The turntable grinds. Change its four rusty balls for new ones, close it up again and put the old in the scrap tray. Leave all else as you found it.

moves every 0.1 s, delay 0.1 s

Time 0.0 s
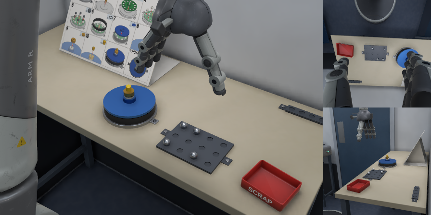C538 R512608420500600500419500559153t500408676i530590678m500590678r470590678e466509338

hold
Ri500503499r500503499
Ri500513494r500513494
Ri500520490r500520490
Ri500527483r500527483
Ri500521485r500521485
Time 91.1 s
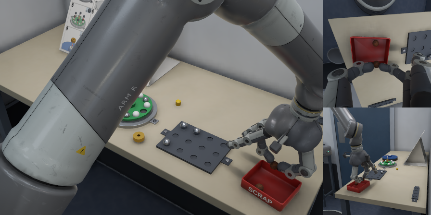C538 R568661403488598512430483569012t500480658i530604673m500515660r470600675e506534357

R499513499
R500510500
R500508500
R500506500
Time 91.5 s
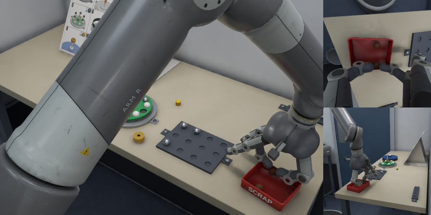C538 R568667403487599512430483569012t500480658i530604673m500515660r470600675e508536359

R500503500
hold
hold
R499500500t500504498i500503498m500492496
R499501500t500501500i500501499m500497499
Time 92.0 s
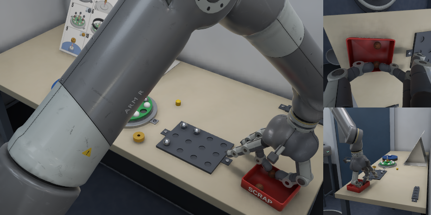C538 R568668403488599512430483569012t500480658i530604673m500515660r470600675e509537359

R500501500t500499500i500501500m500501500
R501501500t500498500m500503500
R500501500t500496500i500502499m500504500
Rt500494500i500510493m500509500r500511493
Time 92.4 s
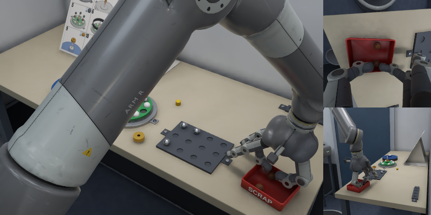C538 R568669403488599512430483569014t500479658i530603673m500516660r470600675e509537359

R499495501i500512491m500507500r500514491
R498489502t500497500i500514489r500515490
R495486505501501500500t500499500i500512490r500515489
R490485510501502500500i500509493r500511491
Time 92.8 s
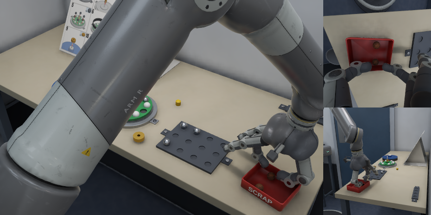C538 R567667403488599512430483569027t500474658i530615665m500523660r470612667e508536359

R481487518500505500500r500508494
R473490527499508500500i500503498e478491512
R466495533499512500500e475493516
R463498537500514500500r500501499e474494516
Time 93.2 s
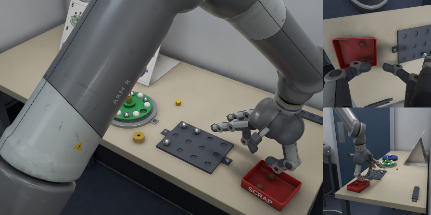C538 R559661411489598513435483574028t500473658i530624657m500524660r470623658e501532361

R462499536500515500500e473496516
R462498537500516500500
R462499537500516500500
R463499537500515500500
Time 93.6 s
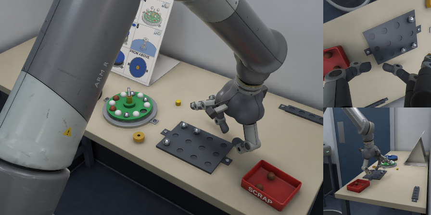C538 R543660427492599515455483588028t500473658i530624658m500524660r470624657e489530368

R468501532501511500500
R474504526501508500500
R483507517500505500500
R490509510500502500500
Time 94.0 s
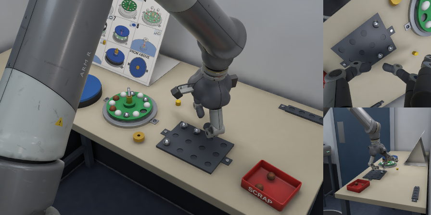C538 R529661442495598517472483594028t500473658i530624658m500524660r470624657e480531374

R496506504
hold
hold
hold
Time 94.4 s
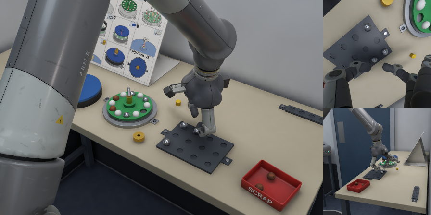C538 R526663445496599517474483595028t500473658i530624658m500524660r470624657e479532376

R499507500
R499513499
R500514499
R501512499
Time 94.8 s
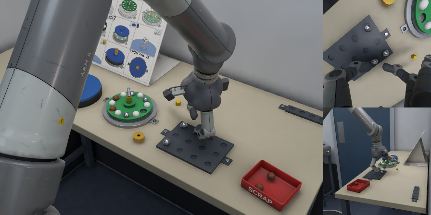C538 R526666444495598517474483595028t500473658i530624658m500524660r470624657e480533377

R500509499
R500507499e499503504
hold
hold
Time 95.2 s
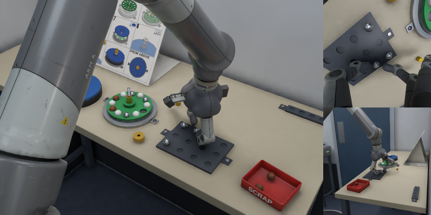C538 R526671444495598517473483595028t500473658i530624658m500524660r470624657e481535379

R500500500
hold
Rt500504500m500495500
Rt500505500
Rt500505500m500495500
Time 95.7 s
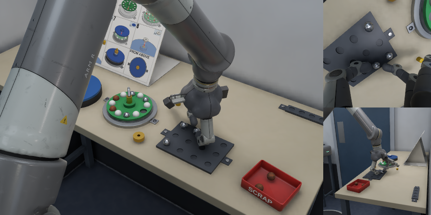C538 R526671444496598517474483595024t500475658i530624658m500522660r470624657e480535379

Rt500504500m500494500
Rt500503500m500495500
Rt500503500m500494500
Rt500504500m500499500
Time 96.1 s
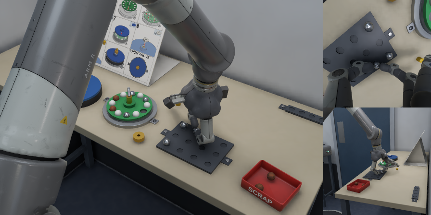C538 R526671444496598517474483595014t500479658i530624658m500516661r470624657e480535379

Rt500501499m500497498r500499501
Rt500502498i500498502m500495497r500495505
Ri500496504r500493506
Rt500504498i500494505m500493497r500492506
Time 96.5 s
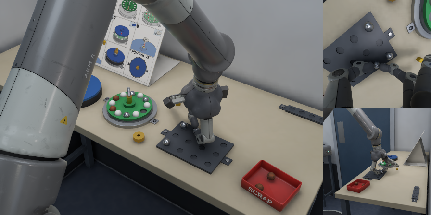C538 R526671444496598517474483595013t500480658i530623659m500515660r470622659e480535379

Rt500504498i500494505m500492497r500493505
Rt500505497i500494505m500492496r500492506
R500499500i500493505m500491496r500492505
R500496500t500506497m500490495r500492505
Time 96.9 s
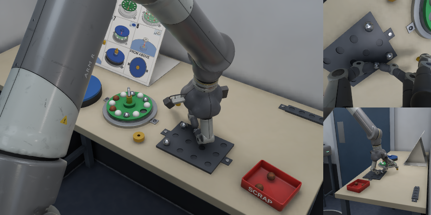C538 R526671444496598517474483595012t500480658i530616665m500515661r470612667e480535379

R500492500i500496503r500492505
R500490500i500493504r500492505
R500489500i500494504r500492505
R500487500
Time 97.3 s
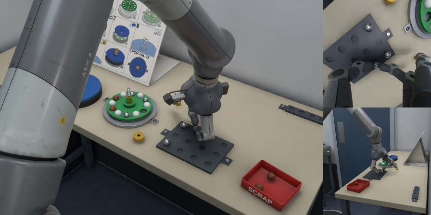C538 R526668444496598517474483595012t500480659i530607670m500515660r470602673e480534378

R500487500i500496502
R500493500
R500498500
Ri500497502
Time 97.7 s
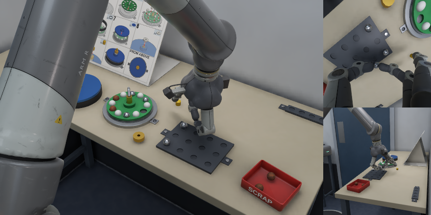C538 R526664444496598517474483595012t500480659i530602673m500514660r470598675e478532376

Ri500496502
R499499501
R491497505500499500500
R481495510501498500500
R471492514501496500500i500498500
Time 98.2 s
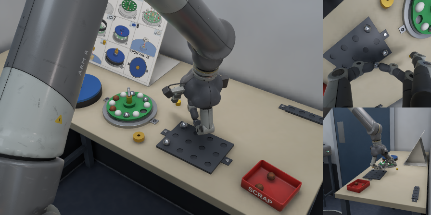C538 R524663445495598517473483595012t500480659i530598675m500514660r470598676e478531376

R465491518501494501500
R461490521502492501500i500498501
R459490522502492501500
R459490521502492501500e482498502
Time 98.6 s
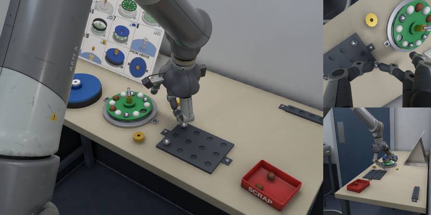C538 R509659453493598519465480592012t500480659i530596676m500514660r470598676e472529376

R461493520501492501500e483500504
R467500517501494501500
R475507513501496501500
R487510507
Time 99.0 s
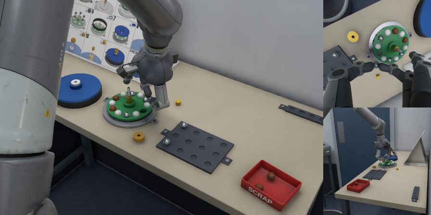C538 R492657462490598519455478587012t500480659i530595676m500514660r470598676e465529377

R494510503
R498507500
hold
hold
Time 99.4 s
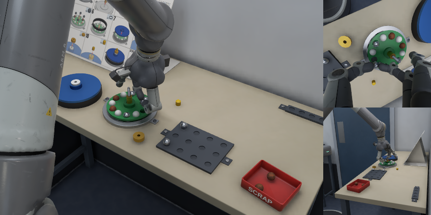C538 R488661464489597520454478586011t500480659i530595676m500514660r470598676e465531380

hold
R500505500
R500511500
R500512500
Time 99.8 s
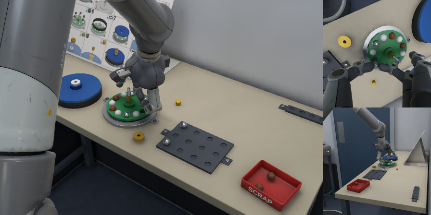C538 R489662464489597520454477586011t500480659i530595676m500514660r470598676e465532380

R500510501
R500508500
R501506500
hold
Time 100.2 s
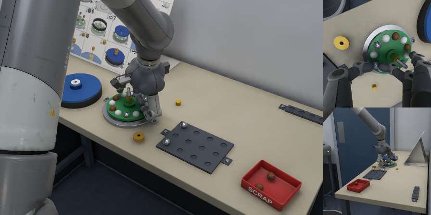C538 R488667464489597520454477586011t500480659i530595676m500514660r470598676e466534382

R500500500
hold
hold
R500500500t500505497i500499500m500494497
R500501500t500502499i500499500m500498499
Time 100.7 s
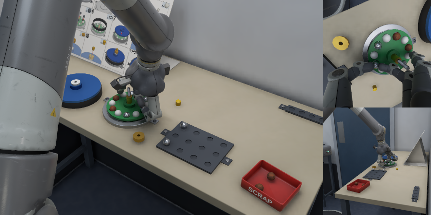C538 R489667464489597520454477586011t500480659i530595676m500514660r470598676e466534382

Rt500499500i500501500m500501500
R500501500t500497500i500501500m500502500
R500502500t500496500m500504500
R500501499t500495500m500505500
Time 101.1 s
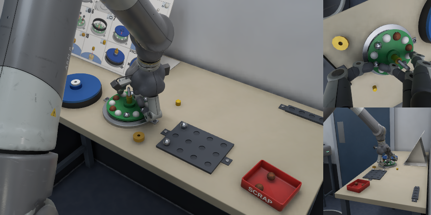C538 R489668464489597520454477586013t500479658i530596676m500515660r470598676e466535383

R501496499t500493501i500514492m500507500r500513492
R500489500i500521487r500519487
R500482500500504499500t500497500i500520487r500519487
R498477500500511500500t500502499i500516489r500515489
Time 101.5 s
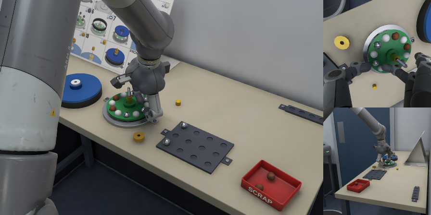C538 R489665464489597520455477586026t500472659i530611668m500522660r470612667e466534382

R492473500500522500500i500510492r500509493
R486472501500531500500i500506495r500505496
R477479502500536500500i500503497r500503498
R471488502499537500500e450498495
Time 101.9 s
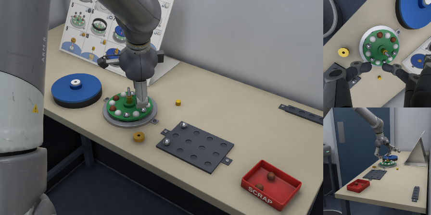C538 R484653464497597523490477597025t500475658i530623658m500522660r470624658e457528376

R468497503499537499500i500501499
R466503504499536499500r500501499
R471511503500533499500
R480519502500527499500
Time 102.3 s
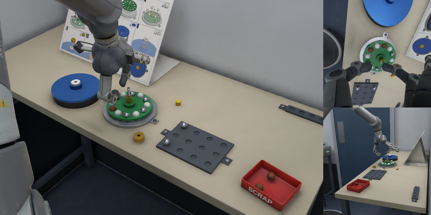C538 R471652466510597520544477587025t500475658i530624657m500522660r470623659e435529375

R489521501500518500500
R496517501500509500500
R500510500
R500504499
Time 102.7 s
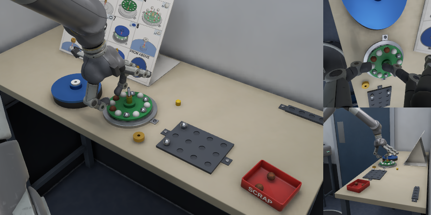C538 R467660466515597517563477574025t500475658i530624657m500522660r470623659e424536379

R500501499500500500500
R500500500
hold
R500504500
R500510500
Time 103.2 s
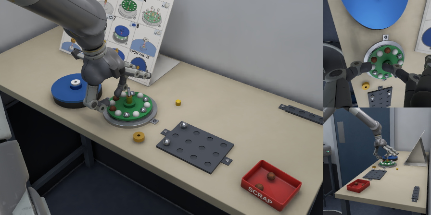C538 R467661466515597517563477574025t500475658i530624657m500522660r470623659e424537380

R499513500
R499512500
R500510499
R501508499
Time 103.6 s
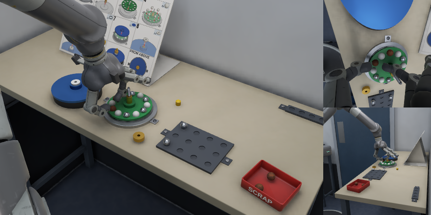C538 R466666466515597517563477574025t500475658i530624657m500522660r470623659e424539382

R500505500
R500502500
hold
hold
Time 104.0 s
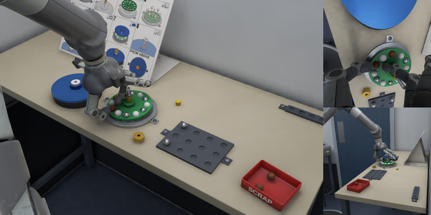C538 R466668466515597517563477574024t500475657i530624657m500522660r470623659e424540383

Rt500502501m500497500
Rt500505501m500495500
Rm500495500
Rt500504500m500495500
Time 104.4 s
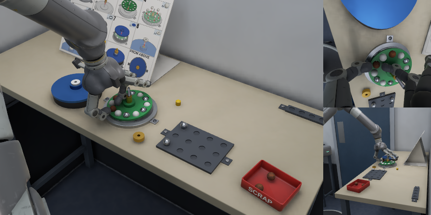C538 R466668466515597517563477574020t500477658i530624657m500520660r470623659e424540383

Rt500503500m500495500
Rt500503500m500495500
Rt500499499m500499499
Rt500501498i500498502m500496497r500500499
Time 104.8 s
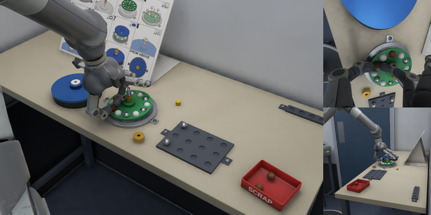C538 R466668466515597517563477574013t500480659i530624657m500516661r470623659e424540383

Rt500503497i500493506m500493495r500496503
Rt500505497i500493506m500492495r500492506
Ri500492506m500492496r500493505
Ri500492506m500491496r500496503
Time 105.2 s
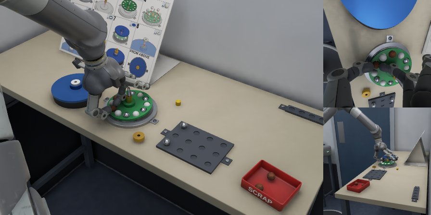C538 R466668466515597517563477574013t500479658i530619661m500515660r470615665e424540383

R500497500i500492506r500499501
R500493500i500492505r500501500
R500490500i500492505
R500489500i500492505
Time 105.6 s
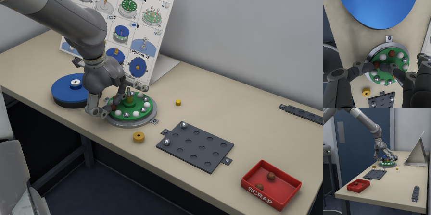C538 R466667466515597517563477574013t500479658i530610668m500515660r470608670e424539382

R500488499t500506497i500492505r500497502
R500487499i500492504r500496502
R500491500
hold
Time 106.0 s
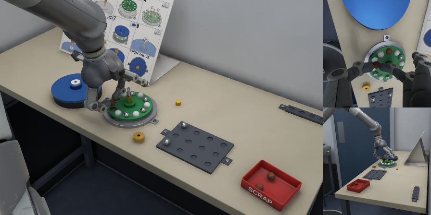C538 R466662466515597517563477574013t500479658i530600674m500515660r470606671e424537380

Ri500497501r500496502
Rr500495503
R501498500
R502490499500502500500
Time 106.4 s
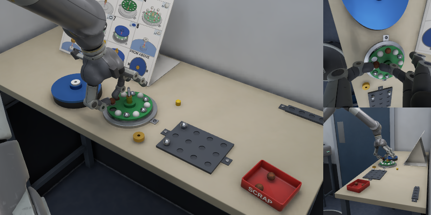C538 R466661466515597517563477574012t500479658i530595676m500515660r470601674e424536380

R504480497500505500500
R513478489500508500500e498491489
R527482480500511500500e502490490
R537491474499513500500e507491493
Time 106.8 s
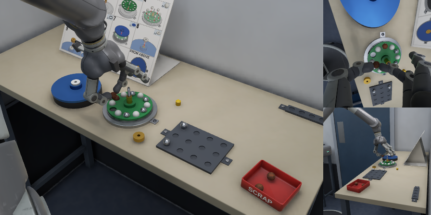C538 R469654464516597516568477569012t500479658i530595676m500515660r470599675e424534376

R541498471499516501500e509494498
R542502470499518501500
R542503471499519500500
R542503470499521500500
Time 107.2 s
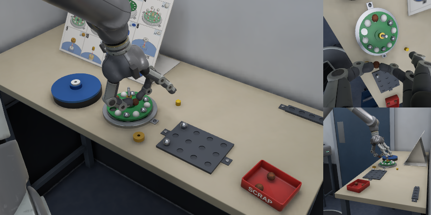C538 R487652451518598512583479551012t500479658i530595676m500515660r470599675e428530375

R542503470500522500500
R542503470500522500500
R542503470499522501500
R542502471499523501500e511509512
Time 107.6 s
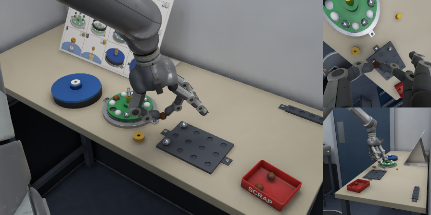C538 R505654437520598505595479521012t500479658i530595676m500515660r470599675e432531377

R542502471500523500500e511510513
R541503470500523500500e515510514
R542503470500523500500e519510514
R543503470500522500500e522511514
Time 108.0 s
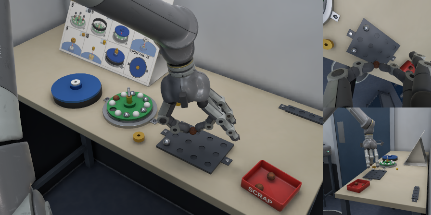C538 R524655424519598498597481486012t500479658i530595676m500515660r470599675e439535383

R542502470500521500500e525511513
R542502470500520500500e527512513
R542503470500518500500e529513512
R542503470500517500500e532512510
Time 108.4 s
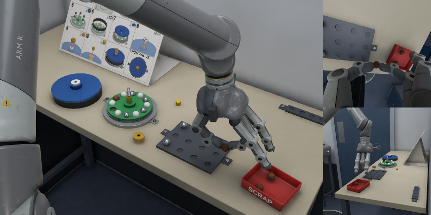C538 R543656410517598492587481455012t500479658i530595676m500515660r470599675e450540388

R541503470501516500500e533512507
R537504474501512500500
R531506478500509500500
R522507485500506500500
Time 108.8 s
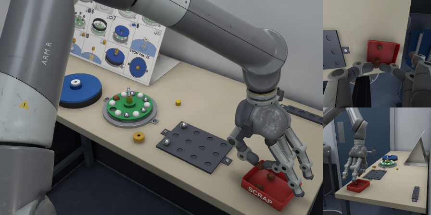C538 R561658397513598489575482436012t500479658i530595676m500515660r470599675e464545392

R513509491500503499500
R505506496500502499500
R501502498
hold
